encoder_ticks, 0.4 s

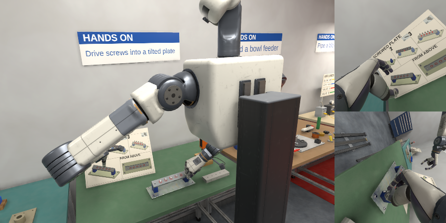R joints 44 38 -105 101 0 -18 8, 373 -34 58, 48 10 -87, -14 99 3, 1, tips 15 35 124, 16 58 125, 6 44 71, -10 41 62, -22 39 57. L joints 5 62 -31 97 -1 -18 65, 559 397 195, 42 -3 -91, -90 7 -42, 50, tips 15 -14 124, 23 -79 126, 6 -79 125, -10 -40 66, -21 -39 59. Torso joints 930. Base. Camera -455 463 701, 88 -40 -26, -43 -90 -5
2545,2482,851,3192,2042,1842,2138,1,15,35,124,16,58,125,6,44,71,-10,41,62,-22,39,57,2100,2751,1692,3151,2035,1840,2786,50,15,-14,124,23,-79,126,6,-79,125,-10,-40,66,-21,-39,59,930,0,0,2048

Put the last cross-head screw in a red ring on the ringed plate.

2383,2495,999,3250,1837,1735,2194,0,15,37,123,16,56,125,6,44,71,-10,41,63,-21,39,57,2099,2751,1692,3150,2035,1841,2786,50,15,-14,124,23,-79,126,6,-79,125,-10,-40,65,-21,-39,59,931,0,0,2048
